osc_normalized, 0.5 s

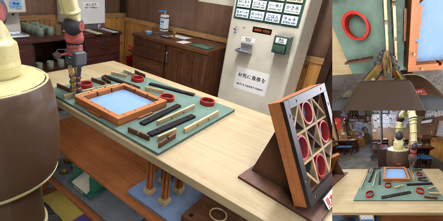R 395 129 39, 0 0 -100, -5 -100 0, 7. Base. Camera -249 -889 507, 71 56 -42, 65 -76 8

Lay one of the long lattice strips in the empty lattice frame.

[0.057, -0.061, 0.302, 0.006, 0.008, -0.181, 1.00, 0.000, 0.000, 0.000]
